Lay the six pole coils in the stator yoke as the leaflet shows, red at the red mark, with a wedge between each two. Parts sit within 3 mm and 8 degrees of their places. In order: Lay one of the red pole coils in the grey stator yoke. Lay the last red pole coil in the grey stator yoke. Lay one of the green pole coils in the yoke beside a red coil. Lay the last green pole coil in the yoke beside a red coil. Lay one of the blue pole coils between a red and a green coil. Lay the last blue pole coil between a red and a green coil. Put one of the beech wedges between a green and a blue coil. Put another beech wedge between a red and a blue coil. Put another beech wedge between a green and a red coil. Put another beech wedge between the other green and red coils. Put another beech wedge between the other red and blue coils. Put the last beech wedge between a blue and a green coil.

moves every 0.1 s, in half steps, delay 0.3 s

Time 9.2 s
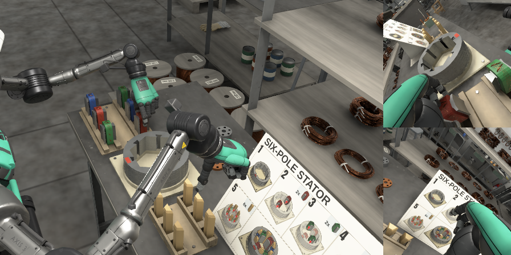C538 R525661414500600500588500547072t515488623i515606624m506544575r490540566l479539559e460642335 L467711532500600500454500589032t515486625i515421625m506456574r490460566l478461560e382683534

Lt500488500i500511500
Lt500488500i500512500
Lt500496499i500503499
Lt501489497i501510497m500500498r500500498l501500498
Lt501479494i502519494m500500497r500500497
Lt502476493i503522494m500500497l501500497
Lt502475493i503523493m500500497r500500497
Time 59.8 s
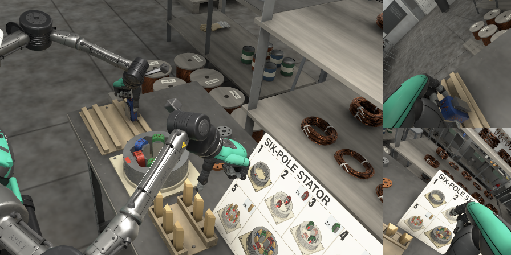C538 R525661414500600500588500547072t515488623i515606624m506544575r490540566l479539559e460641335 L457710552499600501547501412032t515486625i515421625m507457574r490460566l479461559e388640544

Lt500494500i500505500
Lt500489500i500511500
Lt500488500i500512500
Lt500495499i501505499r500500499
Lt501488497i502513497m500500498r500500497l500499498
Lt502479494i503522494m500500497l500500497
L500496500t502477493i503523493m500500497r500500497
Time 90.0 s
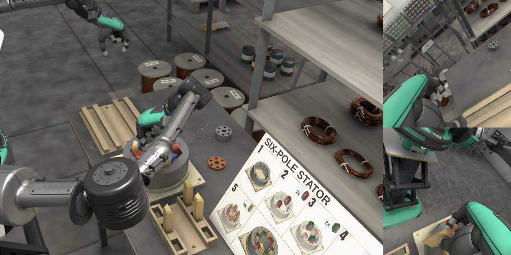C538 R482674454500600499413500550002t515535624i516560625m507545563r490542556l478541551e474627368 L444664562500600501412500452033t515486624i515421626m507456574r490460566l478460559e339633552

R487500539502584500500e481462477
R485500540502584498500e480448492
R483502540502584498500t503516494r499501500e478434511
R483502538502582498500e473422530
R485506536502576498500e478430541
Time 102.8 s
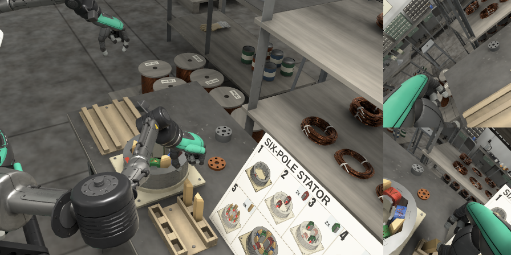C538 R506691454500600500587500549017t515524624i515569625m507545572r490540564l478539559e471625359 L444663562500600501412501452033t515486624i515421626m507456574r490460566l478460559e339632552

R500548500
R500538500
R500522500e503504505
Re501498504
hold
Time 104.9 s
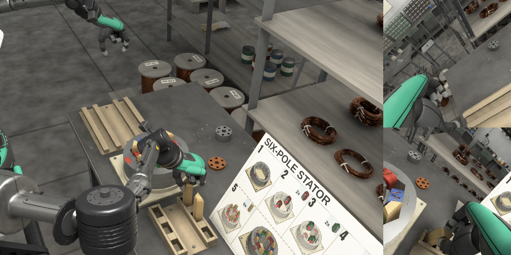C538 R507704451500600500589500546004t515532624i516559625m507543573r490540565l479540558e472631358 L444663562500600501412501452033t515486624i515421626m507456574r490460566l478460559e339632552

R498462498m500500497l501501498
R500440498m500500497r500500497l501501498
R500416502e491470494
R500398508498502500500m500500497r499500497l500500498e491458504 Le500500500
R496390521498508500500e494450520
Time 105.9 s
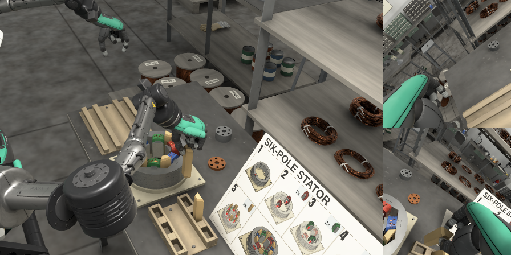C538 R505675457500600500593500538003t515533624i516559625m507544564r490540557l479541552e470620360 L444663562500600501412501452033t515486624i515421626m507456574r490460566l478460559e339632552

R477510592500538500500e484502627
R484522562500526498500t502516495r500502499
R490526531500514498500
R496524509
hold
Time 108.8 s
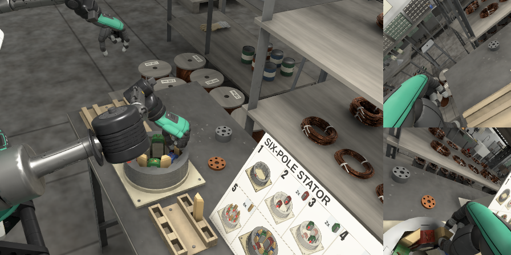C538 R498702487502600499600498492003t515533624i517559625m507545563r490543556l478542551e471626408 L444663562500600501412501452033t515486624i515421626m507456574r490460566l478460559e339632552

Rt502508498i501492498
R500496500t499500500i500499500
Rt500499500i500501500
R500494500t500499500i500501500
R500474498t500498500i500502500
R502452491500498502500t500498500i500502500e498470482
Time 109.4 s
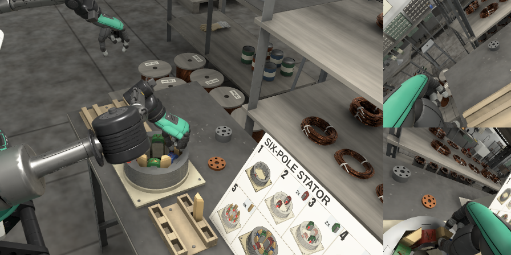C538 R498703487502600499600498492005t515532624i516559626m507545563r490543556l478542551e471627408 L444663562500600501412501452033t515486624i515421626m507456574r490460566l478460559e339632552

R512440459500486502500t500493500i499508500m500500502r500498504l500500502
R527444421500474502500t500495500m500499507l500499503
R539462388500464502500t500496500m499500507r500498507l501498506
R546482373500458502500m499500506e507498338
R545498367500456502500m500500505r500500504l500500503e491512332
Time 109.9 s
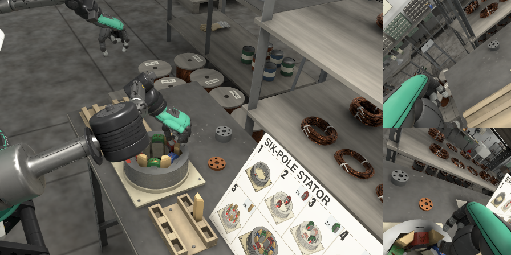C538 R499695484501600499600499496011t515528624i516564626m507545563r490542556l478542551e472622403 L444664562500600500412500452033t515486624i515421626m507456574r490460566l478460559e339633552

R539500370500458502500r500500502l500500502e474520340
R532508382500462500500m500500502r500500502l500500502e467532364
R526510403500468500500m500500501r500500502e464534389
R518518435500478500500
R509528464498488500500l500499501
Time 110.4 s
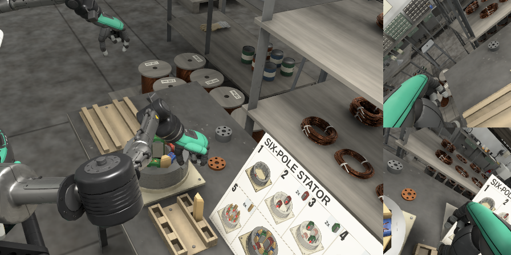C538 R510690453500600500595500531017t515525624i515569626m507544573r490541564l478540558e471622362 L444663562500600501412501452033t515486624i515421626m507456574r490460566l478460559e339632552

R503538485
R501548496e506528499
R500548500
R500540502
R500520502
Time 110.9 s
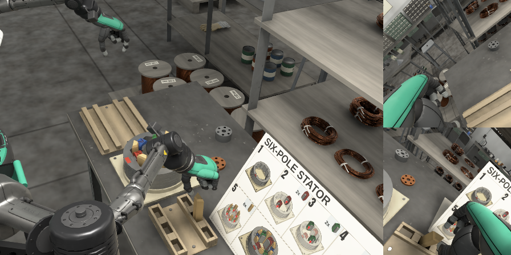C538 R513696437500600500588500547017t515524624i515569626m507544574r490541566l478539560e466628346 L444663562500600501412501452033t515486624i515421626m507456574r490460566l478460559e339632552

hold
hold
hold
Rt500502500i499495499
Rt500504500i500493499
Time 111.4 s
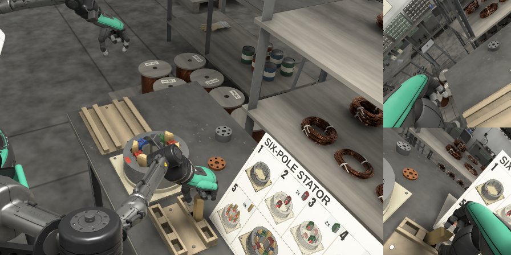C538 R514704438500600500588500547017t515524624i515569626m507544574r490541566l478539560e467632347 L444663562500600501412501452033t515486624i515421626m507456574r490460566l478460559e339633552

Rt500504500i500494500
Rt500504500i500496500
Rt500504500i500496500
Rt500504500i501495500
Rt500504500i501495500
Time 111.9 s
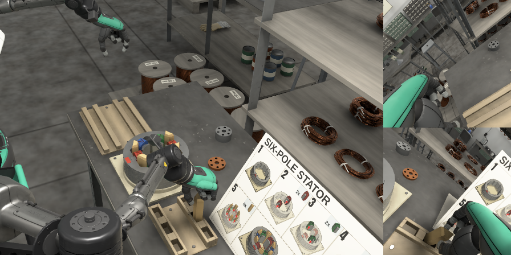C538 R513704438500600500588500547010t515528624i515563625m507544574r490541566l478539560e467632347 L444663562500600501412501452033t515486624i515421626m507456574r490460566l478460559e339633552

Rt500499500i500499500
Rt501506498i501494497m500500499r500500499l501500499
Rt501513496i502488495m500500497r500500497l501500497
Rt502518494i503484494
R500494500i502485495m500500497r500500497l501500497
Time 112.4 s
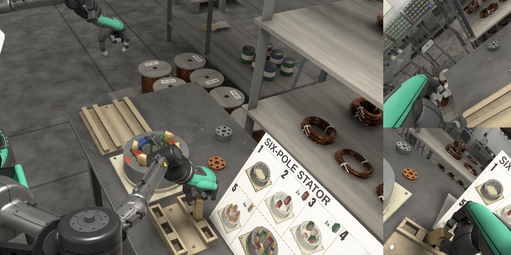C538 R514704438500600500589500547006t515530625i516559626m507544574r490541566l478539560e467632347 L444663562500600501412501452033t515486624i515421626m507456574r490460566l478460559e339633552

R500484500m500500497r500500497l501501497
R500464500t501515495i502485494m500500497
R498444500m500500497r500500497l500500498
R498414500m500500497l500500498
R495392505500496500500t502515495m500500497r500501497l500500498e488468492
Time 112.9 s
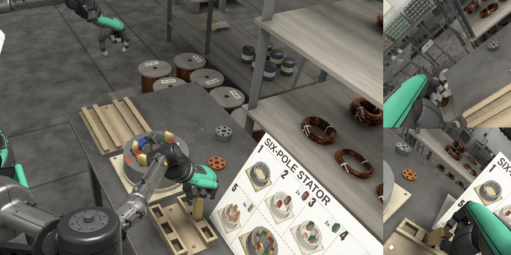C538 R514702438500600500589500546003t515533624i516558625m507544569r490540561l479539555e467632347 L444663562500600501412500452033t515486624i515421626m507456574r490460566l478460559e339633552

R485388525500482502500e495464507
R470402553500464502500m500500497l500501498e502462520
R449444583498442500500r499501498
R435480607500426500500
R431500616500418500500
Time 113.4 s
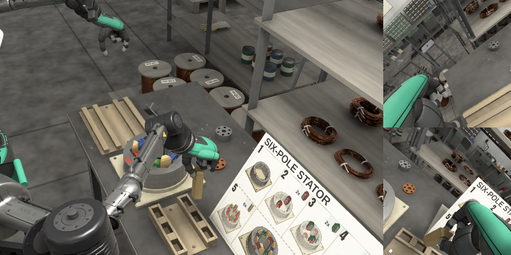C538 R511678441500600500584500554003t515533624i516558625m507544565r490541558l479540553e465626345 L444663562500600501412501452033t515486624i515421626m507456574r490460566l478460559e339632552

R429504616500418502500m500501499r500501499l500501500e530496578
R429502614502416502500
R426502612502416502500
R426502612502418500500
R428504612502420500500e516530623
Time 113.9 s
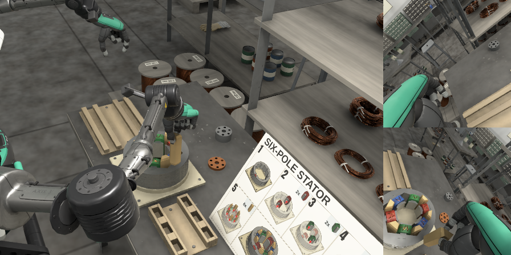C538 R495674468500600499534501594004t515533624i516558625m507545563r490542556l478541551e471622360 L444663562500600501412500452033t515486624i515421626m507456574r490460566l478460559e339632552

R439510602502428502500e506530621
R449514583502440502500
R470524553500460500500
R487524525502480500500
R497518507
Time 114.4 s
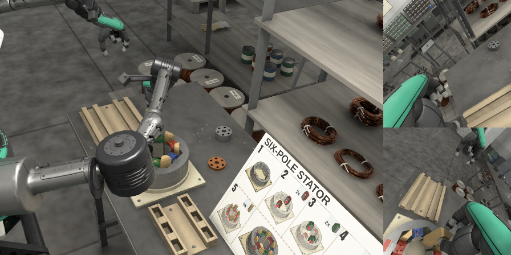C538 R478675496500600499466501594004t515533624i516558625m507545563r490543556l478541551e476628389 L444663562500600501412501452033t515486624i515421626m507456574r490460566l478460559e339632552

R498506500
hold
hold
R498506502502502500500
R498514502504504499500
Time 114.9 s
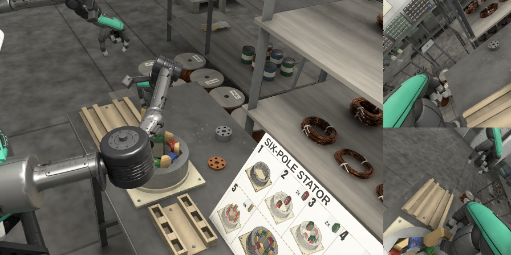C538 R475679501500600500453500588004t515533624i516558625m507545563r490543556l478541551e475633399 L444663562500600501412501452033t515486624i515421626m507456574r490460566l478460559e339632552

R500522502502504500500
R502526502
R500532500
R500538500
R500546498e502516498
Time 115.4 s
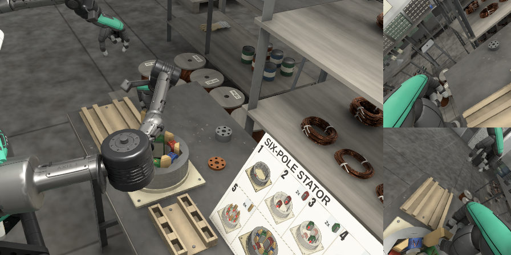C538 R475683502500600501455499589004t515533624i516558625m507545563r490543556l478541551e476634398 L444663562500600501412501452033t515486624i515421626m507456574r490460566l478460559e339633552

R500550500e500516502
R500550500e500520502
R500548502e499522506
R500538500
R500528498
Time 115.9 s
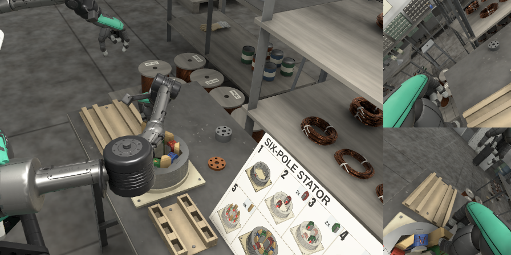C538 R475694502500600501455499589004t515533624i516558625m507545563r490543556l478541551e476639398 L444663562500600501412501452033t515486624i515421626m507456574r490460566l478460559e339632552

R500520498
R500512500
R500504500
hold
hold
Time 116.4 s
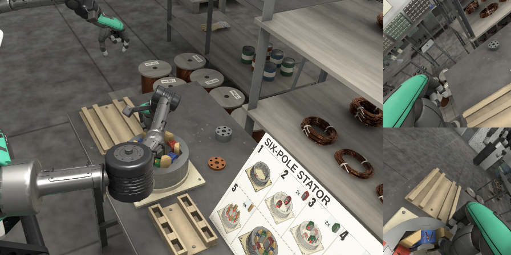C538 R475702502500600501455499589004t515533624i516558625m507545563r490543556l478541551e476643399 L444663562500600501412500452033t515486624i515421626m507456574r490460566l478460559e339632552

Rt501508498i501492498
Rt499500500i500499500
Rt500499500i500501500
R498494500t500498500i500501500
R498476500t501498500i500502500
R498450498498502500500t501498500i500502500
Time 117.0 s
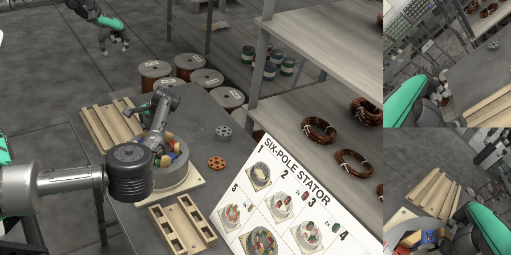C538 R475702502500600501455499589006t515531624i516559626m507545563r490543556l478541551e476643399 L444663562500600501412501452033t515486624i515421626m507456574r490460566l478460559e339632552

R503422483498512500500t500494500i499508500m500499504r500500503l500500502e503454475
R507408462498526500500t499495500r500499504l500499503e504436448
R517414431498548500500t500497500m499499508r500498507l501498506e503430410
R524430406498568500500t500499500i500502500m499500505e493426383
R527446391500578502500i500501500m500501504r500501503l500500503e481434375
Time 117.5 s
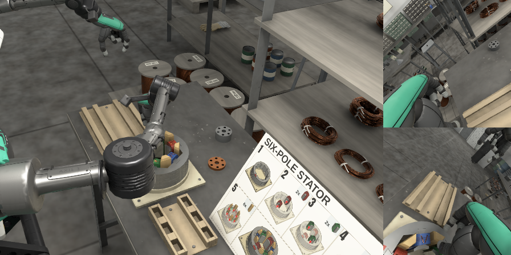C538 R475691500500600500460500592013t515526624i515565625m507544565r490542557l478541552e476638397 L444664562500600500412500452033t515486624i515421626m507456574r490460566l478460559e339632552

R527450391500580502500m500500502r500500502l500500502e470442381
R527456391498578502500m500500502r500500502l500500502e465458395
R526454393498576500500m500500502e461468406
R524458404498570500500m500500502r500499501e464482423
R521466418498560500500m500500502r500499501e470490441
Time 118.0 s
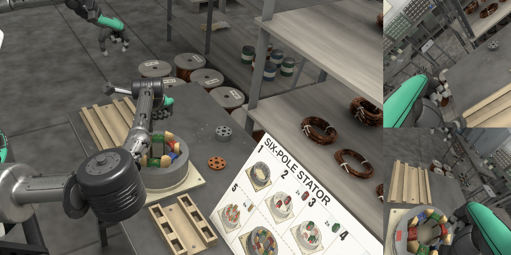C538 R481675475500600501521499598017t515524624i515569626m506544571r490541564l478540558e473621369 L444663562500600501412500452033t515486624i515421626m507456574r490460566l478460559e339632552

R517478442498542500500e478494463
R513484463496528499500
R509492482496514499500
hold
hold
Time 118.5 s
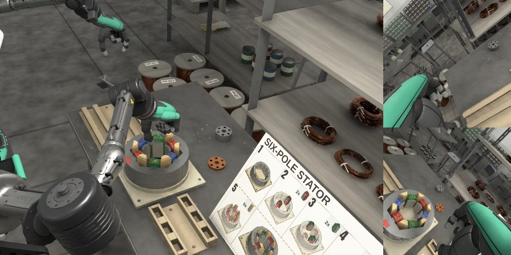C538 R486666454500600502566499575017t515524624i515569626m506544574r490540566l478540559e464617350 L444663562500600501412501452033t515486624i515421626m507456574r490460566l478460559e339632552

hold
hold
hold
hold
hold
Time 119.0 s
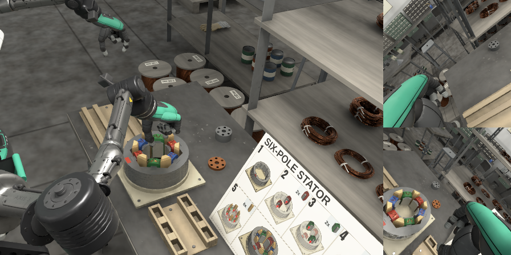C538 R487666453500600500569500573017t515524624i515569626m506544574r490540566l478540559e464617349 L444663562500600501412501452033t515486624i515421626m507456574r490460566l478460559e339632552

hold
hold
hold
hold
hold
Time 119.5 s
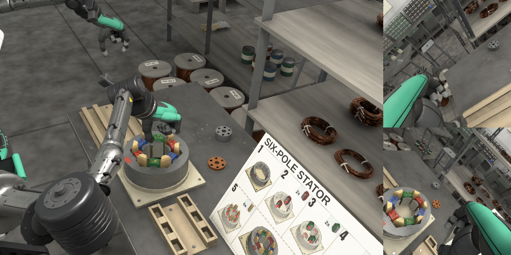C538 R487666453500600500569500573017t515524624i515569626m506544574r490540566l478540559e464617349 L444663562500600501412501452033t515486624i515421626m507456574r490460566l478460559e339632552

done
